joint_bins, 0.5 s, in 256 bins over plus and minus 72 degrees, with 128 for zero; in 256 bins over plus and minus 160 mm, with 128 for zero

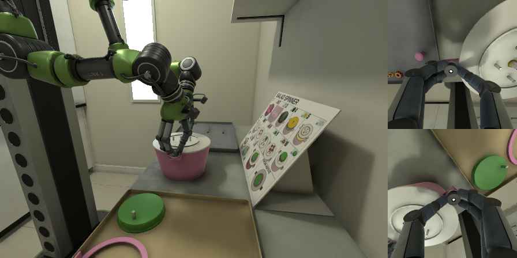R joints -4 11 82 31 -74 119, 558 -136 132, -3 -6 -100, -47 -88 6, 17, tips 0 -17 144, 12 17 146, -12 17 146. L joints -9 11 82 37 -89 96, 525 89 131, 0 5 -100, -7 -100 -5, 16, tips 0 17 144, 12 -16 146, -12 -16 146. Torso joints 800. Base. Camera 727 -579 336, -24 93 -29, 97 25 -1

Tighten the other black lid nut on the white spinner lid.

122 124 133 95 147 192 2 128 130 127 128 127 127 128 126 127 126 136 117 120 101 83 0 128 127 128 128 130 127 128 129 128 128 128 128 128
